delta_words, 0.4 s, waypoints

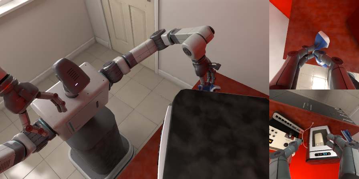R -300 506 299, 47 87 -18, 36 0 93, 69, tips 0 -44 146, 12 43 146, -12 43 147. L 296 746 608, 44 89 -11, -58 19 -79, 0, tips 0 8 146, 12 -5 147, -12 -5 147. Camera 1868, -7 78 62, 100 9 0

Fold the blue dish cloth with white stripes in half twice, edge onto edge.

R away 1 tipaway 0 open 1t500500500i500500500m500500500 L left 22 down 37 near 24 tipaway 2 tipleft 7t500474485i500520490m500520489
